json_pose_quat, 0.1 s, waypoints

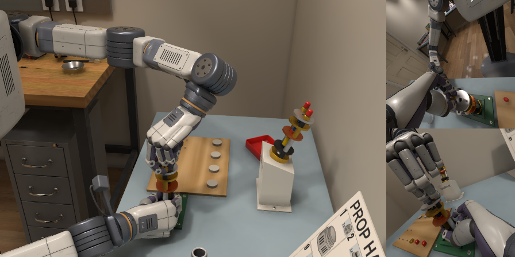R 539 -107 864, 5 93 -36, 99 -1 12, 7, tips 22 31 124, 17 63 125, 6 43 72, -10 40 64, -21 39 58. L 540 -119 963, -2 -2 -100, 81 59 -2, 5, tips 15 -36 124, 25 -56 126, 6 -56 125, -10 -43 56, -22 -42 51. Base. Camera 677 -841 1475, -9 86 -50, 99 11 1
{"right": {"position": [0.539, -0.107, 0.864], "rotation": [0.363, -0.561, -0.603, -0.436], "gripper": 0.007, "thumb": [0.022, 0.031, 0.124], "index": [0.017, 0.063, 0.125], "middle": [0.006, 0.043, 0.072], "ring": [-0.010, 0.040, 0.064], "little": [-0.021, 0.039, 0.058]}, "left": {"position": [0.540, -0.119, 0.963], "rotation": [0.003, -0.451, -0.892, 0.011], "gripper": 0.005, "thumb": [0.015, -0.036, 0.124], "index": [0.025, -0.056, 0.126], "middle": [0.006, -0.056, 0.125], "ring": [-0.010, -0.043, 0.056], "little": [-0.022, -0.042, 0.051]}, "base": [0.000, 0.000, 0.000]}

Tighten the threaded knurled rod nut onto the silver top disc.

{"right": {"position": [0.539, -0.107, 0.851], "rotation": [0.360, -0.568, -0.606, -0.426], "gripper": 0.008, "thumb": [0.015, 0.030, 0.124], "index": [0.015, 0.063, 0.125], "middle": [0.007, 0.043, 0.071]}, "left": {"position": [0.542, -0.118, 0.961], "rotation": [0.006, -0.462, -0.887, 0.008], "gripper": 0.000, "thumb": [0.015, -0.047, 0.120], "index": [0.023, -0.049, 0.123], "middle": [0.006, -0.051, 0.122], "ring": [-0.010, -0.043, 0.055]}}
